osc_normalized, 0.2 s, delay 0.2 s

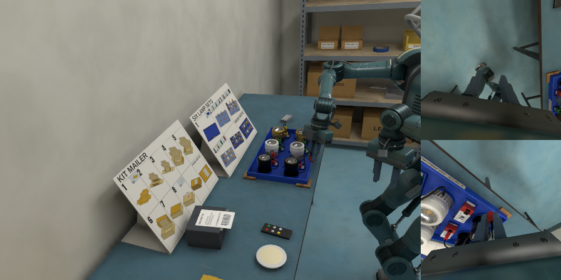R 475 36 883, 18 18 -97, -63 78 2, 12. L 310 335 979, 0 0 -100, 70 -71 0, 39. Base. Camera 656 1213 1605, 16 -87 -47, -99 -13 -10

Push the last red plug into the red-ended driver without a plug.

[0.050, -0.057, 0.010, 0.008, -0.015, 0.224, 1.00, 0.000, 0.000, 0.000, 0.000, 0.000, 0.000, 0.29, 0.000, 0.000, 0.000]
